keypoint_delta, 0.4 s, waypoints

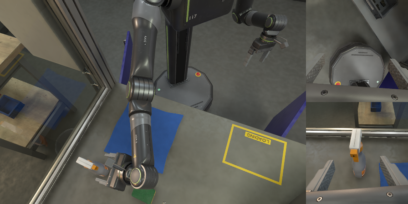R -244 709 107, -79 57 22, 26 0 96, 78. L 458 835 649, -17 95 -27, -89 -27 -38, 110. Camera 1666, -8 88 46, 100 9 0

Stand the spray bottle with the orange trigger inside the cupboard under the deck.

R500508501501501498499499498 L500508500
